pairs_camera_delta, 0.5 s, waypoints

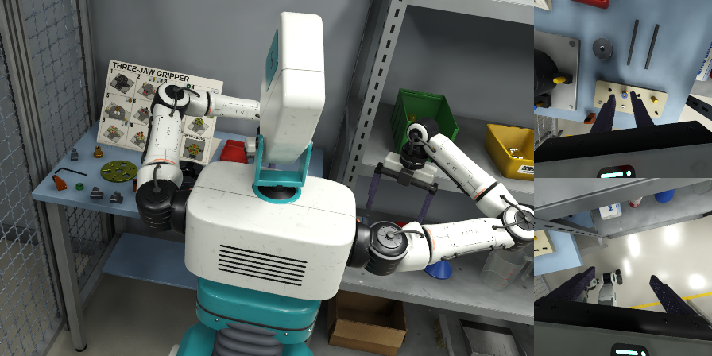R 350 95 1297, -12 81 58, 87 36 -32, 128. L -19 22 1499, -12 81 58, 97 -2 24, 35. Base. Camera 969, 12 -81 -58

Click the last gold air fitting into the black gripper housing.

R: position x=-1 y=+0 z=+0 | L: position x=+0 y=+36 z=+21 rotation rx=-0.5 ry=+3.4 rz=+2.4 | base forward=+0 left=+0 turn_left=+0.0
